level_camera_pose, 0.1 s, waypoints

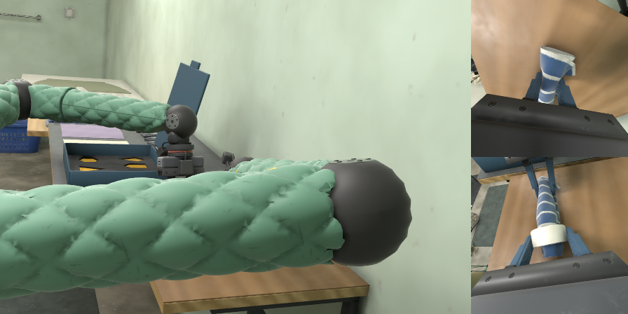R -25 435 1160, -37 66 65, 87 0 50, 63. L -90 459 1286, 12 97 -23, 90 0 45, 29. Camera 476, 3 24 97, 99 -11 0
R494609540463566565587500550063 L478615572512597477590500545029

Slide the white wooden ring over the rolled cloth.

R493609541463567565587500550058 L477615572512597477589500545029
